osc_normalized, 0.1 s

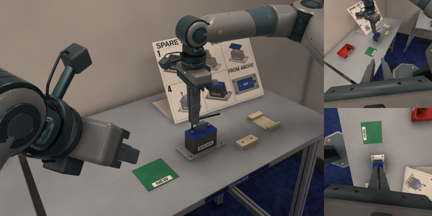R 547 -264 119, 0 -1 -100, 86 -51 0, 4. L 436 105 279, 18 -68 -71, -97 -26 0, 24. Base. Camera 122 359 586, 57 -65 -49, -77 -64 -5

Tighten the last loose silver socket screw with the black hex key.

[0.007, 0.000, 0.005, -0.001, 0.000, 0.339, 1.00, 0.000, 0.000, 0.000, 0.000, 0.000, 0.000, 0.63, 0.000, 0.000, 0.000]
